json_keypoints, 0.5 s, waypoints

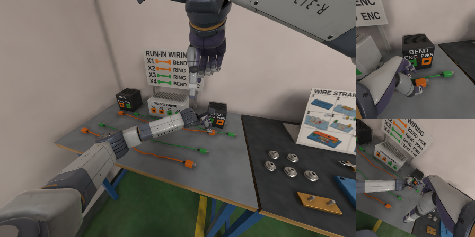R 447 63 381, 0 0 -100, 100 0 0, 72, tips 15 -12 123, 15 106 124, 6 43 74, -10 40 66, -21 39 60. L 693 -10 49, 16 -56 -81, -99 -12 -11, 26, tips 15 -18 125, 15 -75 125, 6 -43 74, -10 -40 66, -22 -39 60. Base. Head 16 36. Camera 134 24 497, 78 22 -59, 28 -96 0
{"right": {"points": [447.0, 62.9, 501.5, 401.1, 62.9, 381.5, 492.8, 62.9, 381.5], "thumb": [15.1, -12.3, 123.0], "index": [15.4, 105.5, 123.8], "middle": [6.0, 43.5, 74.3], "ring": [-9.7, 40.4, 66.0], "little": [-21.3, 38.8, 59.5]}, "left": {"points": [673.7, 57.2, 146.6, 670.0, -12.5, 46.3, 715.4, -7.2, 51.5], "thumb": [14.7, -18.4, 124.6], "index": [15.1, -75.3, 125.3], "middle": [6.4, -43.4, 73.8], "ring": [-9.8, -40.3, 66.1], "little": [-21.5, -38.9, 59.6]}, "base": [0.0, 0.0, 0.000], "head": [0.281, 0.629]}

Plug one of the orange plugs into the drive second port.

{"right": {"points": [447.0, 63.0, 501.5, 401.3, 63.0, 381.5, 492.7, 63.0, 381.5], "thumb": [14.9, -11.9, 123.1], "index": [15.6, 105.6, 124.2], "middle": [6.0, 43.4, 74.2], "ring": [-9.7, 40.2, 66.6], "little": [-21.6, 38.7, 59.9]}, "left": {"points": [672.6, 53.7, 117.5, 668.6, -16.9, 17.7, 715.0, -11.4, 23.1], "thumb": [14.8, -17.6, 124.7], "index": [14.9, -75.8, 125.4], "middle": [6.3, -43.4, 74.0], "ring": [-9.8, -40.5, 65.9], "little": [-21.3, -38.9, 59.6]}}
